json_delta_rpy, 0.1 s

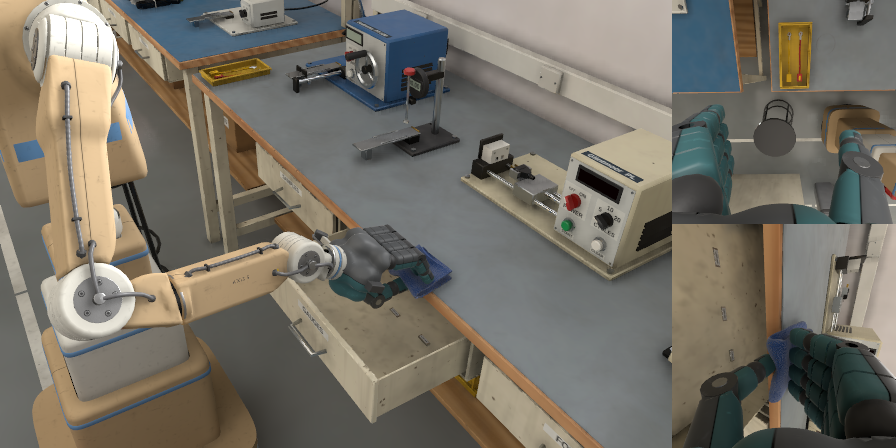R 482 -459 165, 87 0 -50, 50 1 87, 17, tips 0 -25 180, 43 18 183, 14 18 183, -14 18 183, -43 18 183. L 473 699 461, 3 0 -100, 0 -100 0, 156, tips 0 97 180, 43 -93 183, 14 -93 183, -14 -93 183, -43 -93 183. Camera -115 -1193 942, 42 70 -58, 86 -52 0

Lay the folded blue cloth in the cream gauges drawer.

{"right": {"position": {"x": -0.5, "y": -0.1, "z": 1.1}, "grip": 0.07, "index": {"index_x": 0.0, "index_y": -1.1, "index_z": 0.0}, "middle": {"middle_x": 0.0, "middle_y": -1.1, "middle_z": 0.0}, "ring": {"ring_x": 0.0, "ring_y": -1.1, "ring_z": 0.0}, "little": {"little_x": 0.0, "little_y": -1.1, "little_z": 0.0}}}
